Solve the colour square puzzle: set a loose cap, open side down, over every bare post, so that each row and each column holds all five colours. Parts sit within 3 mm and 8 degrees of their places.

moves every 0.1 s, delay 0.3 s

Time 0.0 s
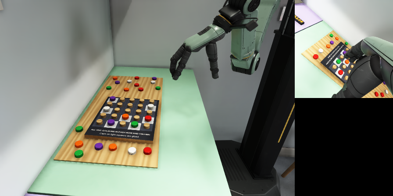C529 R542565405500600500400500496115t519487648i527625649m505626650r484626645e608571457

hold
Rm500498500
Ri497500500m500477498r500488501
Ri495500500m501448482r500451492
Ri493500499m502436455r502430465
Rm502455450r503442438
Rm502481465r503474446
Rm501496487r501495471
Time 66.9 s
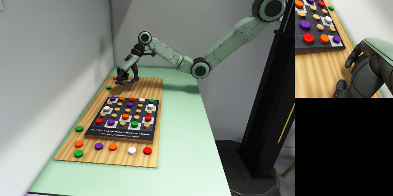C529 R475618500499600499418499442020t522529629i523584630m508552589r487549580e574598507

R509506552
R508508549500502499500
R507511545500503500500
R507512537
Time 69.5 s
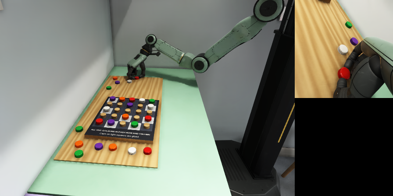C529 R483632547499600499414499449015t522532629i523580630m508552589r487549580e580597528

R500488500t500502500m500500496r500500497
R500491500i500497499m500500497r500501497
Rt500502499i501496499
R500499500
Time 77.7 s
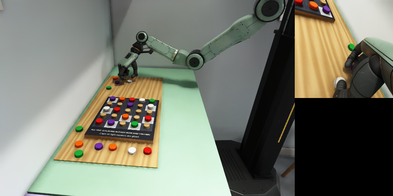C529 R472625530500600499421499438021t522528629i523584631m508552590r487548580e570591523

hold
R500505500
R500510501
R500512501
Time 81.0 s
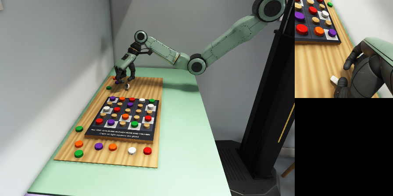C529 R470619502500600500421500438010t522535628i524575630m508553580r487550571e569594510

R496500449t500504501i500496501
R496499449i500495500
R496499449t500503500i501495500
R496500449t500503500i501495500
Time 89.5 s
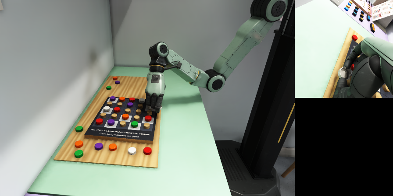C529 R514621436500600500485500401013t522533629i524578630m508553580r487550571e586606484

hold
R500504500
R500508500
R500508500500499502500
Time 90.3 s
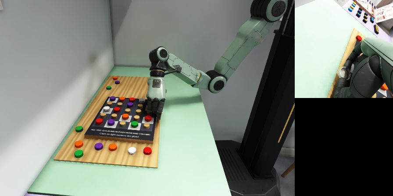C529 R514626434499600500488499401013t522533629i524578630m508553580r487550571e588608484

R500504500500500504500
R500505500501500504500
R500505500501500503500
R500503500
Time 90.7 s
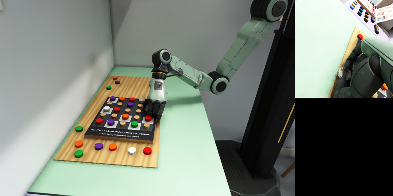C529 R514628434493600500488499401013t523533629i524578630m508553580r487550571e591609485

R500502500
R500502500
hold
hold
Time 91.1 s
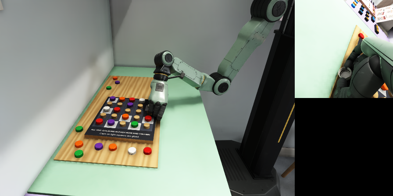C529 R514630434488599501488500401013t523533629i524578630m508553580r487550571e594611485

R501500500
R502499500500500502500
R504497499500500508500
R507496499501500514500
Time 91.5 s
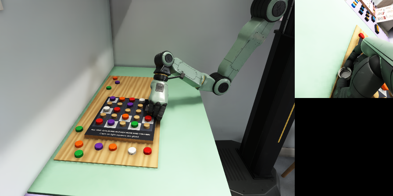C529 R514630434488599501488500401013t523533629i524578630m508553580r487550571e594611485

R507496499502500517500
R506498499502500518500
R505501499502500518500
R504502500502500518500
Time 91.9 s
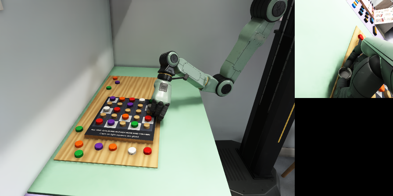C529 R515629434477597502488499401013t523533629i524578630m508553580r487550571e600613485

R505501500502500518500
R505501500502500518500
R505502499502500518500
R505503499502500519500
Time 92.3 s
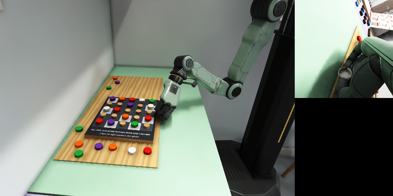C529 R517628434451587505488499401013t523533629i524578630m508553580r487550571e614618488

R505504500502500519500
R505505500502500517500
R504505500501500510500
R502504500500499504500
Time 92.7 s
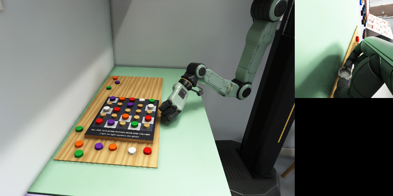C529 R518628434429570508488500401013t523533629i524578630m508553580r487550571e629621492

hold
Rt499502499i500498500
R500501500
hold
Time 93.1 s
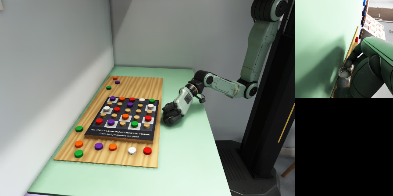C529 R519629434419558509488500401013t523533629i524578630m508553580r487550571e638622496

hold
R502501500
R504501500
R505501499
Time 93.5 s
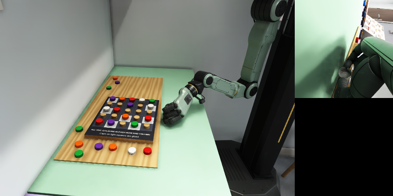C529 R519630434419557509489499401013t522533629i523578631m508553580r487550571e638622497

R506501499
R506501499
R505502499
R505502499
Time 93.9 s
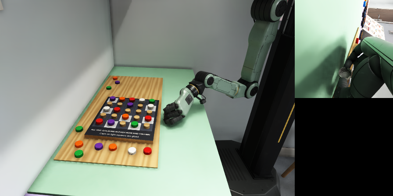C529 R520630434419557509489499401013t522533629i523578631m508553580r487550571e640622497

R505501500
R505502500
R504502500
R502501500
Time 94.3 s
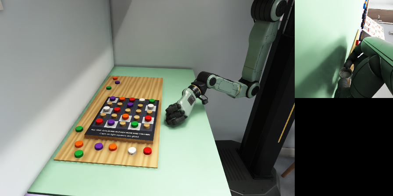C529 R523630433419557509489499401013t521534629i523578631m508553580r487550571e641622498

Rt501502499i501496498
hold
hold
R505498494
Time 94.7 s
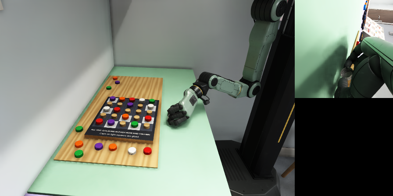C529 R525631433419557509489499401013t521534629i523578631m508553580r487550571e643622499

R512498487
R516498479
R518499473
R518500471500500502500
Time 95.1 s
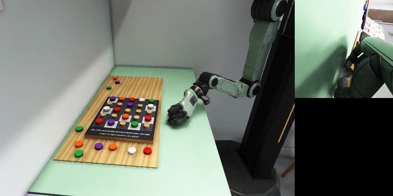C529 R525631432419557509489499401012t522534628i524578630m508553580r487550571e643622499

R517500473500500504500
R514500479501500509500
R510501485501500513500
R508502492501499514500
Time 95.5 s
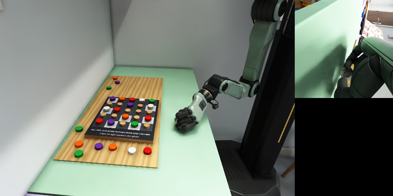C529 R533630421418556509488499401012t522534628i524578630m508553580r487550571e642622500

R506502497501499513500
R505502499501499508500
R505502500
R505502500
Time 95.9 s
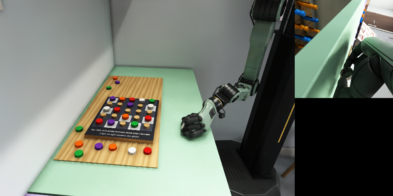C529 R537630414411544511488499401012t522534628i524578630m508553580r487550571e644621503

R505501499
R505500499
R505500500
R505501500
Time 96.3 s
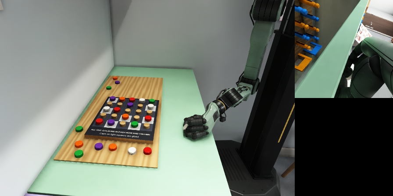C529 R540630414407535510489499401012t522534628i524578630m508553580r487550571e646621506

R504501500
R503500500
hold
R500500500
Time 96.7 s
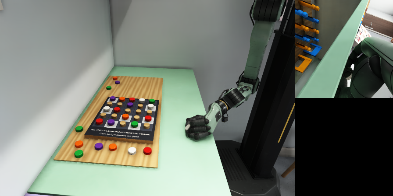C529 R542630414407535510489499401012t522534628i524578630m508553580r487550571e646621507

hold
Ri500497500
Rt500501500i500499500
Rt500499500i500500499
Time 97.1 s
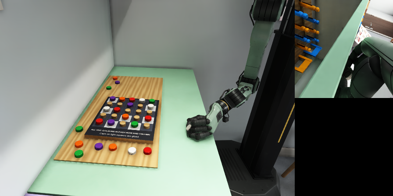C529 R543630414407535510489499401012t522534628i524578630m508553580r487550571e646621508

Ri500501499
Rt500499500
Rt500498500i500501500
Rt500496500i500503500
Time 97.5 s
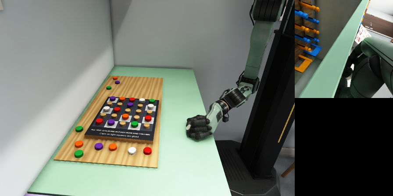C529 R543630414407535510489499401013t522534629i523578630m508553580r487550571e646621508

Rt500495500i500505500
Rt500497500m500499503r500499503
Ri499502500m500499506r500499505
R500500500500501499500m500500506r500499506
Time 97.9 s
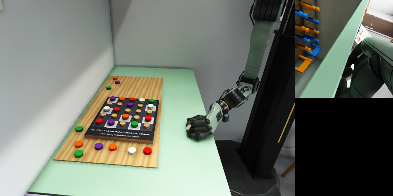C529 R543630414407535510489499401017t522531629i523580630m508553580r487550571e646621508

R500498500499501493500m500500505r500500505
R500495500498500486500m500500503r500500503
R500495500498500483500m500500502
R500495499498500482500r500500501
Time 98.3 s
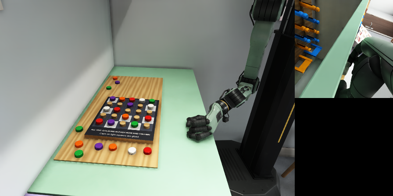C529 R543631414407535511488499401021t522528629i523584630m508552586r487549576e646621507

R500496499498500482500m500500501
R499496500498500482500
R499496500498500483500
R500496500498500483500
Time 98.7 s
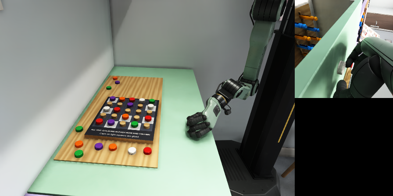C529 R543630414418557509488499401021t522528629i523584630m508553589r487549579e643622502

R500496500498500482500
R499497500499500482500
R499497500499501482500
R499497500498501482500
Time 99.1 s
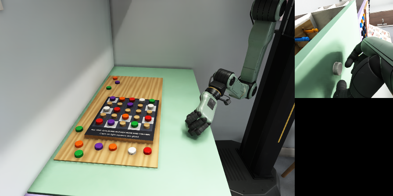C529 R544629413436576506489499401021t522528629i523584630m508552590r487549580e636622494

R499497500498500482500
R500497500498500482500
R500498500498500482500
R500499500498500483500
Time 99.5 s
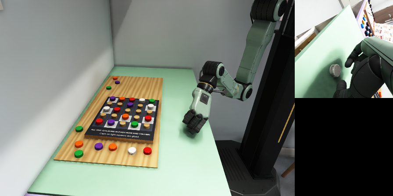C529 R545628413459591504488499401021t522528629i523584630m508552590r487549580e625620486

R500499501499500483500
R499499501499500483500
R499499500499501489500
hold
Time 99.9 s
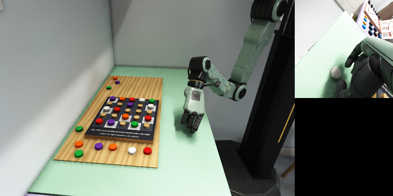C529 R546628413484599501488499401021t522528629i523584630m508552590r487549580e615618482

R501500500500500500500
hold
hold
R503501498
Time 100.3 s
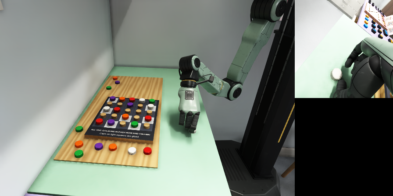C529 R546628413501600500488500401021t522528629i523584630m508552590r487549580e609616480

R507503497
R506506498
R502509500
R500511500
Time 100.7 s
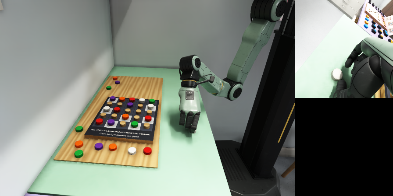C529 R547628413501600500488500401021t522528629i523584630m508552590r487549580e609616480

R499511500t500502500i500499501
R500508500t500505500i500496501
R500505501i500495500
R500503501i500495500
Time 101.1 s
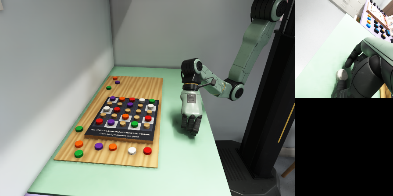C529 R548631412501600500488500401021t522528629i523584630m508552590r487549580e612617481

Rt500502500i500495500
hold
Rt500499499i500499500m500500499
R500499500t500500499m500500496r500500497
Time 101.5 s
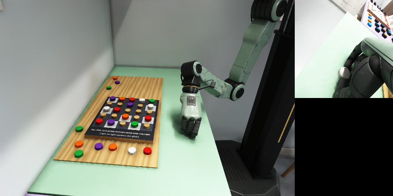C529 R548633412500600499488499401014t522532629i523580630m508552590r487549580e613617482

R500496500r500500496
R500490500t501503500i501498500m500500496
R501486500m500500496r500500497
R501487500i500497499m500500496r500500497
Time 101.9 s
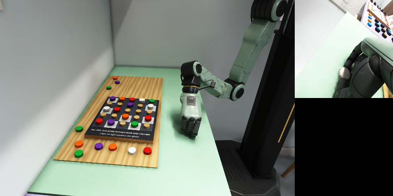C529 R548633412500600500488500401014t522532628i523578630m508552588r487549579e612617481

R500490500t500503499i500497499m500500497r500500497
Ri500496499m500500498r500501497
R499498500
hold
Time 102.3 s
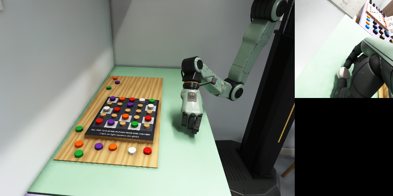C529 R549628412500600500488500401013t523533629i524578630m508553583r487549574e611616480

hold
R495498501500502500500
R489495502500505500500
R478491504500509500500
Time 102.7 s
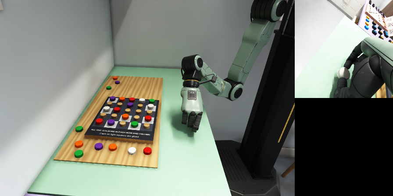C529 R548627412500600500488500401012t523533629i523578631m508553581r487550571e610616480

R468488506500511500500
R458487507500511500500
R451489509500512500500
R448491509500512501500
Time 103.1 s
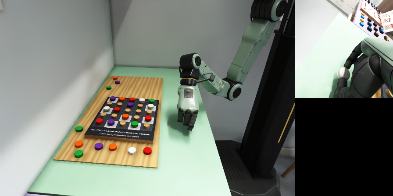C529 R543625413500600500480500402012t523533629i523578631m508553581r487550571e607615479

R448492509500512501500
R448495510500512501500
R447497511500512501500
R447499510500512501500
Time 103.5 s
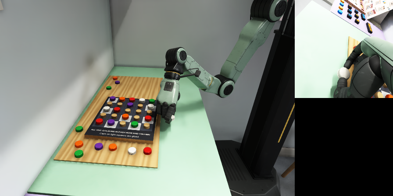C529 R522620417501600500463500407012t523533629i523578631m508553581r487550571e594610477

R447500510500512501500
R448500510500512502500
R450500510500512502500
R454501508500512502500
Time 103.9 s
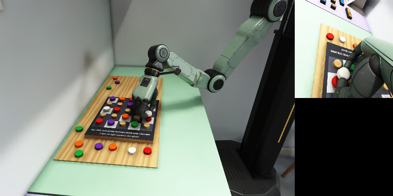C529 R498618422501600499446500416012t523533629i523578631m508553581r487550571e581602476

R460503507500511502500
R468505506500510501500
R476505505500510501500
R486505503500507502500
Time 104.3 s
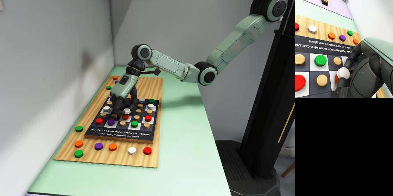C529 R476619426501600499432500427012t523533629i523578631m508553581r487550571e570592476

R494506501500504502500
R498504500500502501500
hold
hold
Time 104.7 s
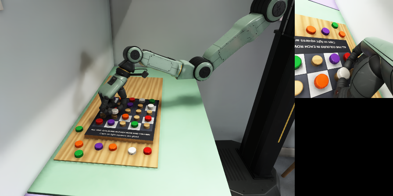C529 R465621429501600499423500437012t523533629i523578631m508553581r487550571e565587475

hold
R500502499
R500504499
R500505499
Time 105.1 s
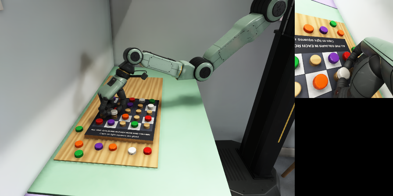C529 R464622429500600499421500438012t523533629i523578631m508553581r487550571e565587475

R501506500
R501506500
R500506500
R500505500
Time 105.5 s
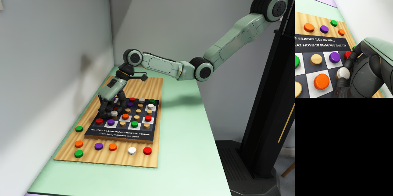C529 R464624428500600499422500438012t523533629i523578631m508553581r487550571e565587475

R500505500
R500503500
hold
hold
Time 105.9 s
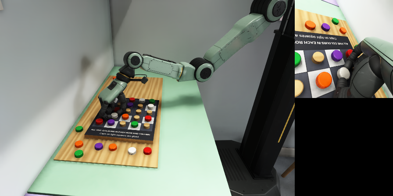C529 R464626429500600499422500438012t523533629i523578631m508553581r487550571e566588475

Rt500501500
Ri500499500
Rt500499500i500501500
hold
Rt500499500i500501500
Rt500498500i500501500
Rt500496500i500503500
hold
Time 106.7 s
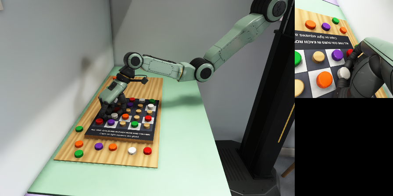C529 R464626429500600499422500438014t522532629i523579630m508553581r487550571e566588475

hold
hold
Rt500498500
R501497500
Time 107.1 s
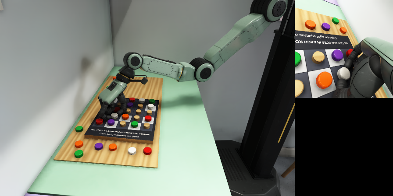C529 R464627428500600499422500438018t522530628i523582631m508553581r487550571e566588475

R501494500
R500490500m500500501r500500501
R499488502i499502500m500500505r500499504
R498489512m500500506r500499506
R497491524m500500506r500499506
